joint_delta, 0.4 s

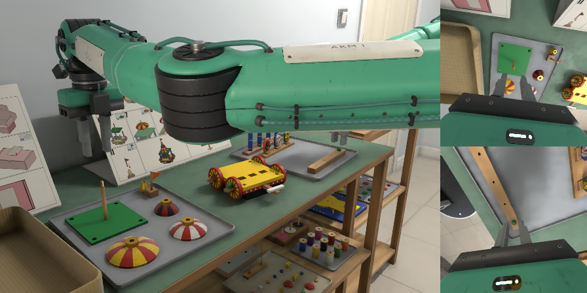R joints 93 60 -109 114 -95 74 -18, 516 -305 58, 0 1 -100, 95 -31 0, 22. L joints 85 34 -76 54 80 -97 8, 769 357 170, 0 0 -100, -19 -98 0, 30. Torso joints 625. Base. Camera 130 815 436, 56 -76 -33, -81 -59 0

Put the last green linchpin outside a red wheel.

R475494493491479479504500 B500500500
